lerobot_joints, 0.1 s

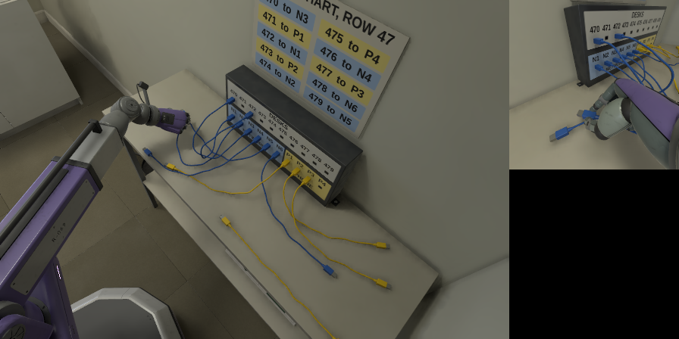R joints -46 86 116 -46 -56 120, 643 452 59, 45 47 -76, 72 -69 0, 0, tips 16 35 121, 16 60 122, 7 32 70, -8 28 64, -17 31 56. Torso joints 542. Base. Camera 419 -312 873, 33 46 -82, 85 -52 5
{"j1.pos": -45.7, "j2.pos": 86.4, "j3.pos": 115.6, "j4.pos": -45.9, "j5.pos": -56.0, "j6.pos": 119.8, "grip.pos": 0, "thumb_x.pos": 15.6, "thumb_y.pos": 34.8, "thumb_z.pos": 121.4, "index_x.pos": 16.1, "index_y.pos": 59.5, "index_z.pos": 121.8, "middle_x.pos": 6.9, "middle_y.pos": 31.9, "middle_z.pos": 70.0, "ring_x.pos": -7.8, "ring_y.pos": 28.3, "ring_z.pos": 64.2, "little_x.pos": -16.7, "little_y.pos": 31.0, "little_z.pos": 55.9, "t1.pos": 542.0, "forward.pos": 0.0, "left.pos": 0.0, "turn_left.pos": 0.0}

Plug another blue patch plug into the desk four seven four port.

{"j1.pos": -45.8, "j2.pos": 87.6, "j3.pos": 71.7, "j4.pos": -47.6, "j5.pos": -61.2, "j6.pos": 122.9, "grip.pos": 0, "thumb_x.pos": 17.6, "thumb_y.pos": 53.8, "thumb_z.pos": 113.4, "index_x.pos": 19.1, "index_y.pos": 42.5, "index_z.pos": 115.8, "middle_x.pos": 6.9, "middle_y.pos": 31.9, "middle_z.pos": 69.8, "ring_x.pos": -8.1, "ring_y.pos": 28.5, "ring_z.pos": 63.9, "little_x.pos": -16.8, "little_y.pos": 30.7, "little_z.pos": 56.2, "t1.pos": 542.0, "forward.pos": 0.0, "left.pos": 0.0, "turn_left.pos": 0.0}
